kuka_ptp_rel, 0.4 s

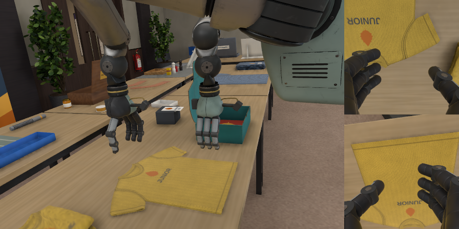R joints 102 8 -111 125 -69 -1 103, 336 -13 152, 0 -2 -100, -21 98 -2, 50, tips 0 -36 145, 23 32 147, 0 32 147, -23 32 147. L joints 112 24 -126 98 -62 16 80, 544 158 179, -1 1 -100, -16 99 2, 72, tips 0 51 145, 23 -39 147, 0 -39 147, -23 -39 147. Torso joints 774. Base. Camera -31 655 480, 58 -76 -30, -80 -59 -9

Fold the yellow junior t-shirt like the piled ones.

R: PTP_REL {A1 -6.37, A2 -10.77, A3 -3.07, A4 -6.84, A5 1.29, A6 -4.95, A7 2.46}
R: GRIP(47.0)
R: SET_thumb({thumb_x 0.0, thumb_y 0.4, thumb_z 0.0})
R: SET_index({index_x 0.0, index_y -0.3, index_z 0.0})
R: SET_middle({middle_x 0.0, middle_y -0.3, middle_z -0.1})
R: SET_ring({ring_x 0.0, ring_y 0.3, ring_z -0.5})
L: PTP_REL {A1 -10.47, A2 -3.84, A3 1.23, A4 -13.34, A5 0.99, A6 -2.70, A7 -2.82}
L: GRIP(50.1)
L: SET_thumb({thumb_x 0.0, thumb_y -11.3, thumb_z 0.2})
L: SET_index({index_x 0.0, index_y 2.6, index_z 0.0})
L: SET_middle({middle_x 0.0, middle_y 2.6, middle_z 0.0})
L: SET_ring({ring_x 0.0, ring_y 2.6, ring_z 0.0})
